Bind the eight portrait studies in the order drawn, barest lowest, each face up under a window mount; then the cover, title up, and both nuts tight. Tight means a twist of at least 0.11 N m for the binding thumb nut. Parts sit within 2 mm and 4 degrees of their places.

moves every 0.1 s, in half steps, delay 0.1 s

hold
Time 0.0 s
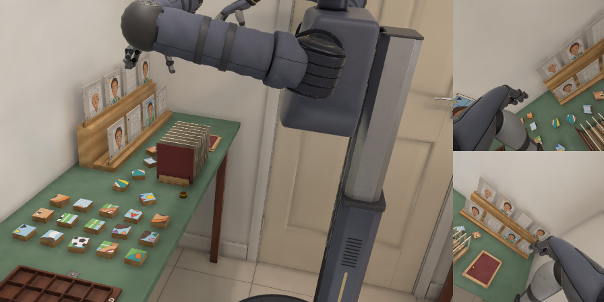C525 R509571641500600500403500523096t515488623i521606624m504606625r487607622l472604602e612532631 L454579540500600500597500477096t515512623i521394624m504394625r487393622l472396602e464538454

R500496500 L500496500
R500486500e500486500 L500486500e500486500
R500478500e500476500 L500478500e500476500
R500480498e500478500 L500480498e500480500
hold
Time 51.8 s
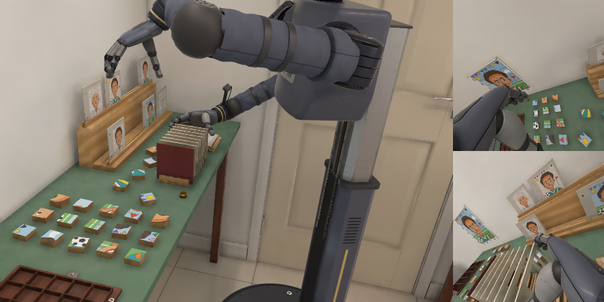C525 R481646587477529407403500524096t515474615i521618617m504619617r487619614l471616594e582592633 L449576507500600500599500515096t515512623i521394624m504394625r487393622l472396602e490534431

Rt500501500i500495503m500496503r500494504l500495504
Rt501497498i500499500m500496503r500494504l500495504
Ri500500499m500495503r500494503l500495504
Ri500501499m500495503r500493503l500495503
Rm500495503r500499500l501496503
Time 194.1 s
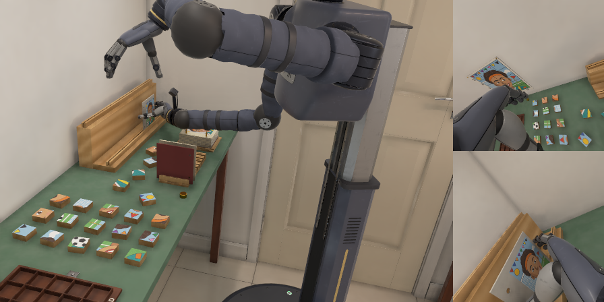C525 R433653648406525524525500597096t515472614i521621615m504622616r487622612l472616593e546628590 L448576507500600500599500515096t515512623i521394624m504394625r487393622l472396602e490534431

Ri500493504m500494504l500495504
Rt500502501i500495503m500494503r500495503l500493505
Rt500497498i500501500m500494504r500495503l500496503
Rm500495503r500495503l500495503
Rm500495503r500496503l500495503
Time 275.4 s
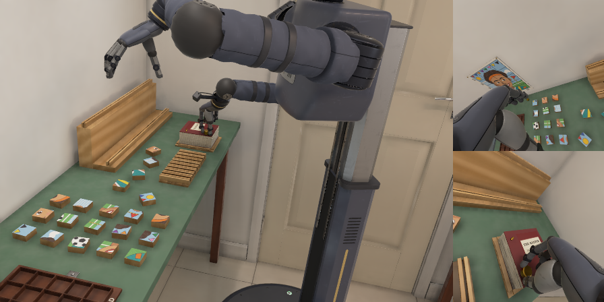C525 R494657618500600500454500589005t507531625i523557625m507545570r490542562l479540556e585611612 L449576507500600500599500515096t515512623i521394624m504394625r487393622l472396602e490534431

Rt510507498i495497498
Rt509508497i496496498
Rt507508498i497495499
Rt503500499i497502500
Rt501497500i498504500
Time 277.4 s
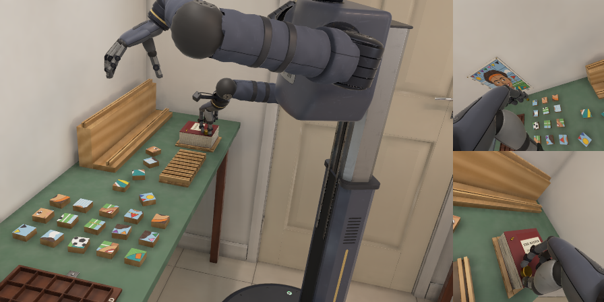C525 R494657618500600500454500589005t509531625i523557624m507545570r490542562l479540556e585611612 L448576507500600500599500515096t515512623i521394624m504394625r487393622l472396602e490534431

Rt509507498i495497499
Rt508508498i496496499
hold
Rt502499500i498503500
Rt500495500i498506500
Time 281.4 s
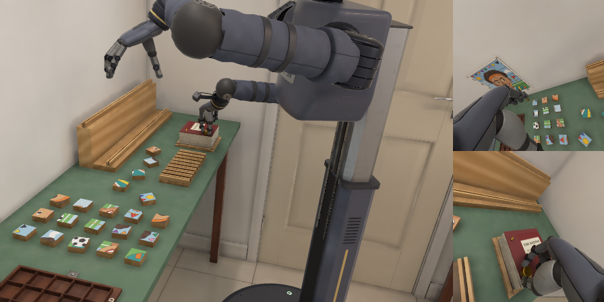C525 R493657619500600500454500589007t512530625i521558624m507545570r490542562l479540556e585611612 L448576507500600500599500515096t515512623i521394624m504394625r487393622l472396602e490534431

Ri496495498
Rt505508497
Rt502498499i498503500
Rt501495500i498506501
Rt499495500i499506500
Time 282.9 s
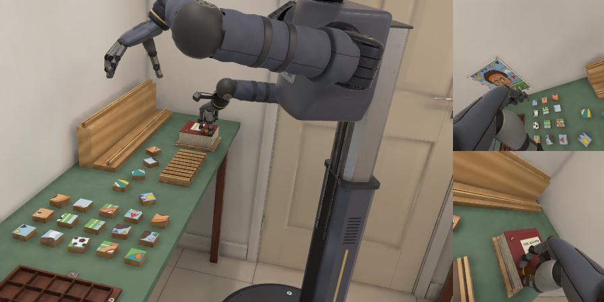C525 R494657619500600500454500589002t505533625i526554624m507545570r490542562l479540556e585610612 L449576507500600500599500515096t515512623i521394624m504394625r487393622l472396602e490534431

Rt508506498i496499498
Rt509506498i495498498
Rt510506498i495498498
Rt510507498i495497499
Rt508508498i495496499
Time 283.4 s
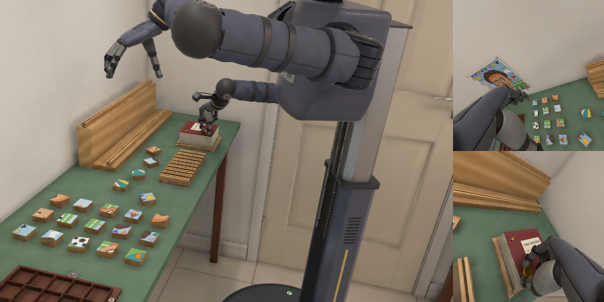C525 R493657619500600500454500589007t513530625i520559624m507545570r490542562l479540556e585611612 L448576507500600500599500515096t515512623i521394624m504394625r487393622l472396602e490534431

Rt506508498
Rt502499500i498502500
Rt501496500i499505500
Rt500495500i499506500
Rt496496500i503504500
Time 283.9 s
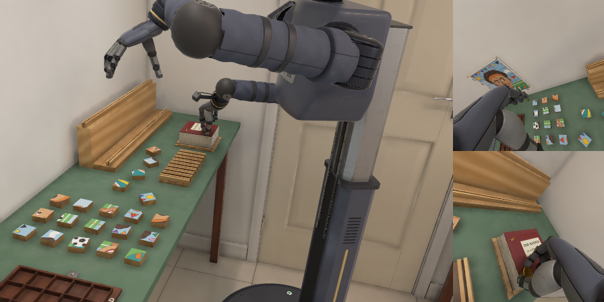C525 R493657619500600501454500589012t518527625i515564625m507545570r490542562l479540556e585610612 L448576507500600500599500515096t515512623i521394624m504394625r487393622l472396602e490534431

Rt490499500i509501500
Rt485504500i513496500
Rt486507500i512494500
Rt493508499i505493499
Rt501508499i499492499
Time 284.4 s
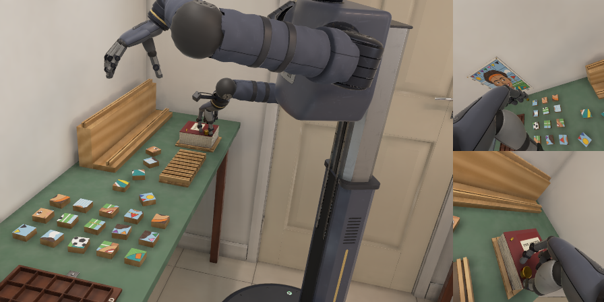C525 R493657619500600500454500589007t501531625i530560625m507545570r490542562l479540556e585610612 L448576507500600500599500515096t515512623i521394624m504394625r487393622l472396602e490534431

Rt506510499i495491498
Rt508508500
Ri497497499
R498500502t507506499i497498499
Rt508506498i496498498
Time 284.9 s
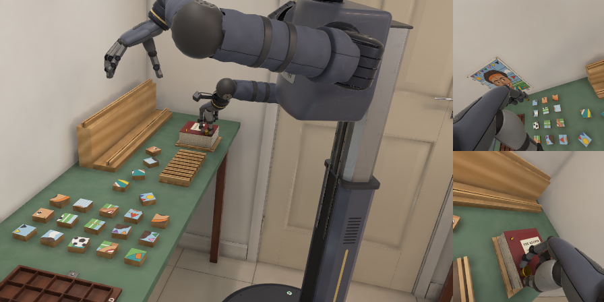C525 R494657618500600500454500589002t504532625i526554624m507545570r490542562l479540556e585610612 L449576507500600500599500515096t515512623i521394624m504394625r487393622l472396602e490534431

Rt509506498i495498498
Rt510506498i495498499
Rt510507498i495497499
Rt509508498i495496499
Rt507508497
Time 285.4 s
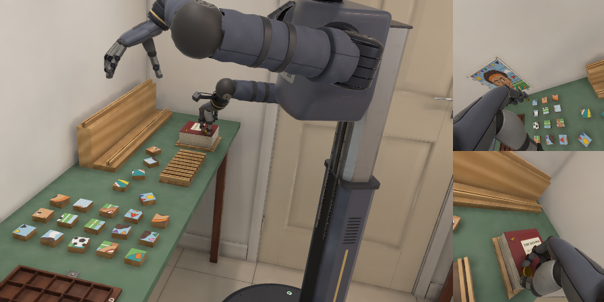C525 R493657619500600500454500589007t514530625i519559625m507545570r490542562l479540556e585611612 L448576507500600500599500515096t515512623i521394624m504394625r487393622l472396602e490534431

Rt503500499i497502500
Rt501497500i498504500
Rt501495500i499506500
Rt499496500i501505500
Rt493498500i506502500
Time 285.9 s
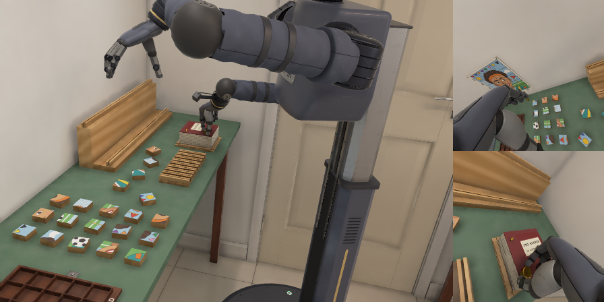C525 R494657619500600501454500589014t518526624i516565625m507545570r490542562l479540556e585610612 L449576507500600500599500515096t515512623i521394624m504394625r487393622l472396602e490534431

Rt487503500i512498500
Rt485506500i513494500
Rt490508500i508493500
Rt498508500i502493499
Rt505509499i497492498
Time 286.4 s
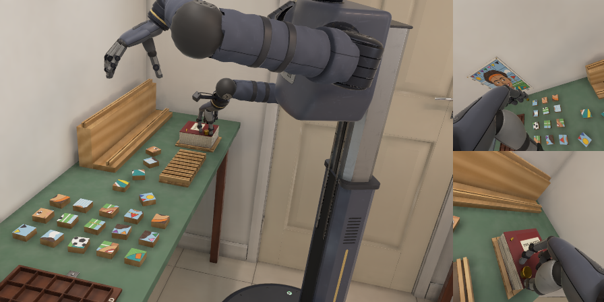C525 R494657619500600500454500589005t501531625i530558625m507545570r490542562l479540556e585611612 L449576507500600500599500515096t515512623i521394624m504394625r487393622l472396602e490534431

Rt507510499i495491498
Rt508507499i496495499
Ri497497499
Rt507506499i496498499
Rt509506498i496498498
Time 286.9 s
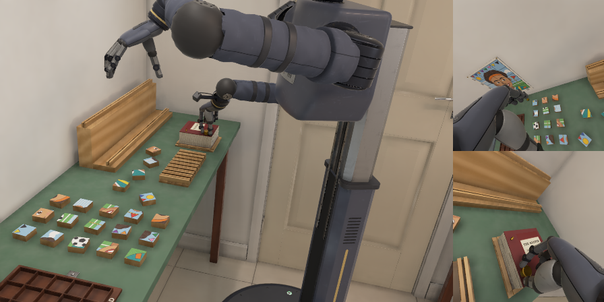C525 R494657619500600500454500589003t505532625i526555624m507545570r490542562l479540556e585611612 L449576507500600500599500515096t515512623i521394624m504394625r487393622l472396602e490534431

Rt510506498i495498498
Rt510507498i494497498
Rt509507498i494497498
Rt508508498
hold
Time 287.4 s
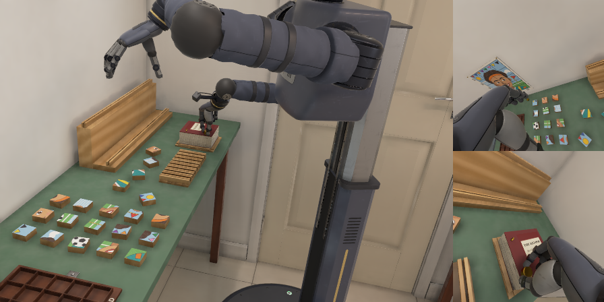C525 R493657619500600500454500589007t516530625i517559624m507545570r490542562l479540556e585611612 L448576507500600500599500515096t515512623i521394624m504394625r487393622l472396602e490534431

Rt501499500i498503501
Rt500495500i498506501
hold
Rt495496500i504503500
Rt489500500i510500500
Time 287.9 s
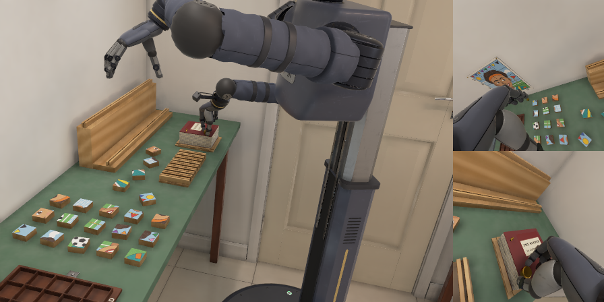C525 R494657619500600501454500589014t517526625i516565625m507545570r490542562l479540556e585610612 L449576507500600500599500515096t515512623i521394624m504394625r487393622l472396602e490534431

Rt485505500i514496500
Rt487507499i511494499
Rt495508499i504493499
Rt503508499i498492498
Rt507510499i495491498
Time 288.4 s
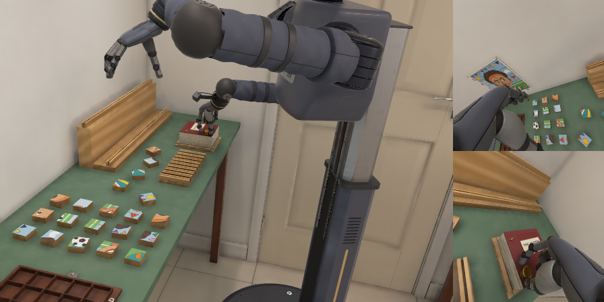C525 R494657619500600500454500589004t502532624i529557624m507545570r490542562l479540556e585611612 L449576507500600500599500515096t515512623i521394624m504394625r487393622l472396602e490534431

Rt508508500
Rt507507500i497497500
Rt507506499
Rt508506499i496498499
Rt509506498i495498498
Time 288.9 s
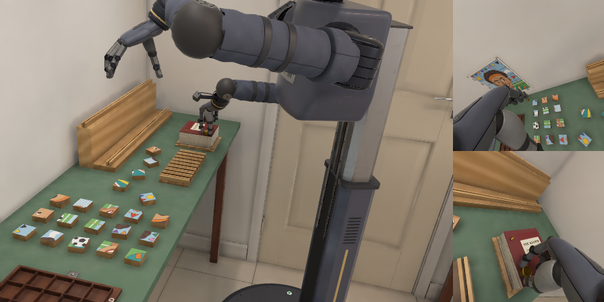C525 R494657619500600500454500589003t506532625i525555625m507545570r490542562l479540556e585610612 L449576507500600500599500515096t515512623i521394624m504394625r487393622l472396602e490534431

Rt510506498i494498498
Rt510507498i494497498
Rt509508498i495496498
hold
Rt503500499i498502500
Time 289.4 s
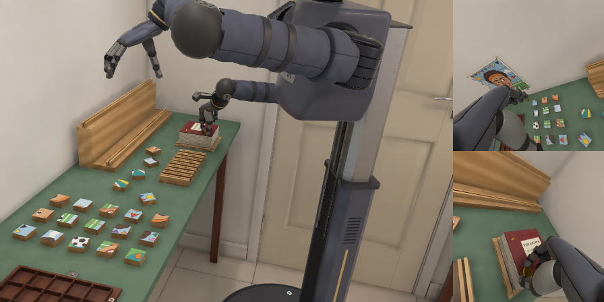C525 R493657619500600500454500589007t517530625i517560624m507545570r490542562l479540556e585611612 L448576507500600500599500515096t515512623i521394624m504394625r487393622l472396602e490534431

R502500500t501497499i498504500
Rt501495499i499506500
Rt497496500i501504500
Rt491499500i507501500
Rt486503500i512497500
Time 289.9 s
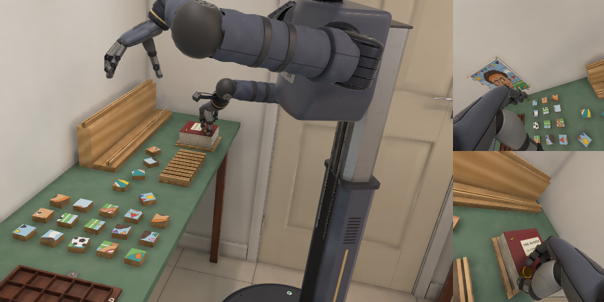C525 R494657619500600501454500589015t514526624i518565625m507545570r490542562l479540556e585610612 L449576507500600500599500515096t515512623i521394624m504394625r487393622l472396602e490534431

Rt486507500i513494500
Rt493507500i508493500
Rt500508500i501492499
Rt506509499i496491498
Rt507510499i495492498
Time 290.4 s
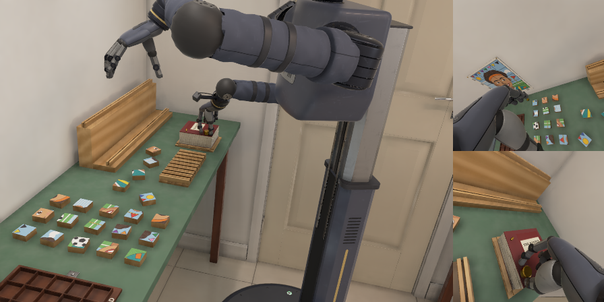C525 R494657619500600500454500589002t503533625i528555624m507545570r490542562l479540556e585610612 L449576507500600500599500515096t515512623i521394624m504394625r487393622l472396602e490534431

Rt507507499i496496499
Rt507506499i497498499
Rt508505499i496498499
Rt509505499i496498499
Rt510506498i495498498
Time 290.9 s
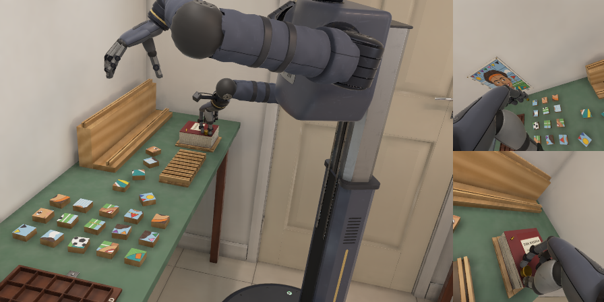C525 R494657619500600500454500589004t507531625i524556624m507545570r490542562l479540556e585611612 L449576507500600500599500515096t515512623i521394624m504394625r487393622l472396602e490534431

Rt509507498i494497498
Rt508507498i494497498
Rt507508498
hold
Rt502498499i499503500
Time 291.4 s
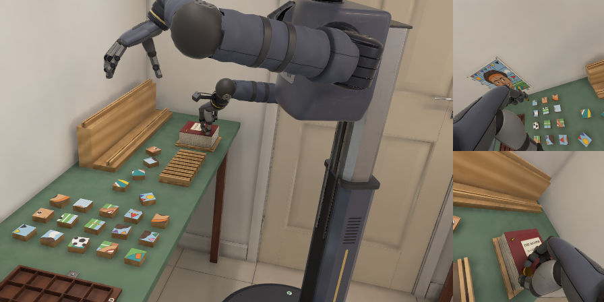C525 R493657619500600500454500589007t517531625i516560624m507545570r490542562l479540556e585611612 L448576507500600500599500515096t515512623i521394624m504394625r487393622l472396602e490534431

Rt501495500i499506501
Rt499495500i499506500
Rt493497500i504503500
Rt488501500i511499500
Rt485505500i514495500
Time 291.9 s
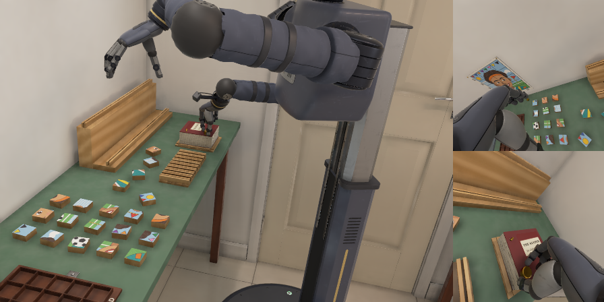C525 R494657619500600501454500589014t512526624i521565625m507545570r490542562l479540556e585610612 L449576507500600500599500515096t515512623i521394624m504394625r487393622l472396602e490534431

Rt489507500i510493500
Rt497508499i503493499
Rt504509499i497492498
Rt507510499i495491498
Rt508507500i496494499
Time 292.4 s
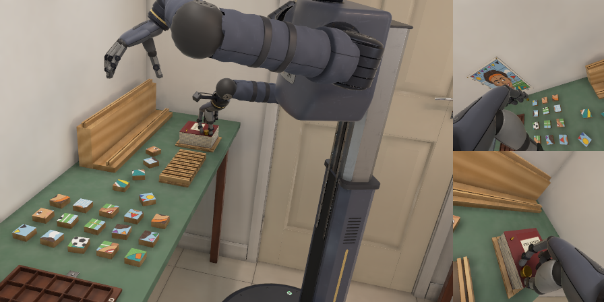C525 R494657619500600500454500589002t504533625i527554623m507545570r490542562l479540556e585610611 L449576507500600500599500515096t515512623i521394624m504394625r487393622l472396602e490534431

Ri497497499
Rt507506499i496498499
Rt508506498i496498498
Rt509506498i495498498
Rt510507498i495498498
